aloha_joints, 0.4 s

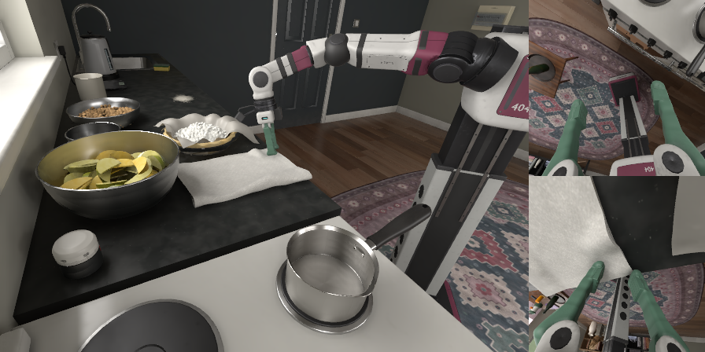R joints -42 86 44 -49 77 10, 135 -635 18, 7 25 -96, -98 -14 -11, 40. L joints 112 5 8 -156 115 -158, 527 -19 306, 0 0 -100, 0 -100 0, 100. Torso joints 776. Camera 906 -442 398, -82 -23 -52, -30 95 5
[1.962, 0.088, 0.143, -2.729, 2.000, -2.751, 1.00, -0.739, 1.502, 0.766, -0.850, 1.345, 0.170, 0.40, 0.776]

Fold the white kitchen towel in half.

[1.976, 0.087, 0.109, -2.729, 1.980, -2.757, 1.00, -0.710, 1.492, 0.756, -0.880, 1.353, 0.179, 0.30, 0.775]
